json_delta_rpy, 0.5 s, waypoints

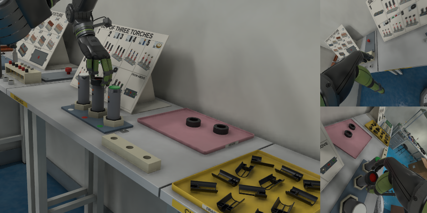R 417 -194 128, 0 0 -100, -35 -94 0, 55, tips 15 12 124, 23 81 125, 6 82 126, -10 40 64, -21 39 58. L 390 217 181, 0 -1 -100, -100 0 0, 96, tips 15 12 123, 21 -106 124, 4 -106 125, -13 -107 122, -28 -104 102. Base. Camera -523 -881 422, 85 42 -31, 46 -88 7

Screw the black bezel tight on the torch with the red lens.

{"right": {"position": {"x": -0.5, "y": -0.4, "z": -0.1}, "rotation": {"roll": 0.2, "pitch": 0.2, "yaw": 29.6}, "grip": 0.58, "thumb": {"thumb_x": 0.1, "thumb_y": -0.4, "thumb_z": 0.0}, "index": {"index_x": 0.1, "index_y": -0.4, "index_z": 0.1}, "middle": {"middle_x": 0.2, "middle_y": -0.7, "middle_z": 0.0}, "ring": {"ring_x": 0.0, "ring_y": 0.0, "ring_z": 0.9}, "little": {"little_x": 0.7, "little_y": 0.1, "little_z": 0.8}}, "left": {"position": {"x": 0.0, "y": 0.4, "z": -0.1}}}
